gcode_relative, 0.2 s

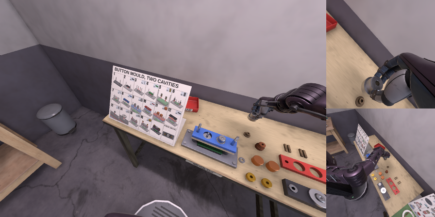R 597 -185 171, 1 0 -100, 99 14 1, 20, tips 12 23 104, 20 57 105, 5 54 105, -9 36 47, -18 35 43. Base. Camera 124 31 557, 63 30 -72, 43 -90 0

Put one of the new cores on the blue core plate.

G91 G1 X-22.8 Y27.6 Z11.8 A0.0 B0.0 C0.0 S5.2
